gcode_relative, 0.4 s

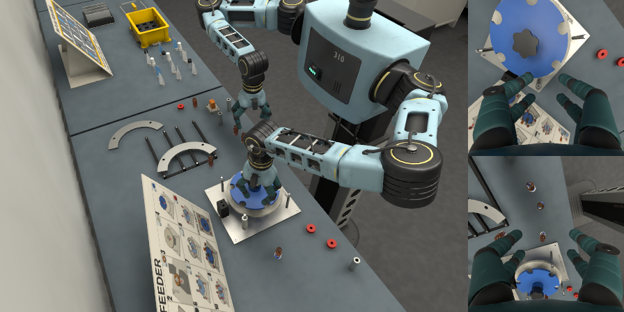R 280 -134 1003, 1 0 -100, -94 34 -1, 69, tips 18 -43 131, 19 43 131, -19 43 131, -19 -43 131. L 415 125 1000, 1 0 -100, -58 82 -1, 37, tips 18 26 131, 19 -26 131, -19 -26 131, -19 25 131. Base. Camera 714 544 1753, -31 -57 -76, -87 49 -2

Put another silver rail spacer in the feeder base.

T1 G91 G1 X0.0 Y0.0 Z0.0 A0.0 B0.0 C0.0 S69.7
T2 G91 G1 X-10.8 Y19.9 Z-0.8 A0.0 B0.0 C6.5 S31.8
T2 M100 (thumb) 0.0 -1.5 0.0
T2 M100 (index) 0.0 1.7 0.0
T2 M100 (middle) 0.0 0.5 1.0
T2 M100 (ring) 0.0 -0.2 -0.4
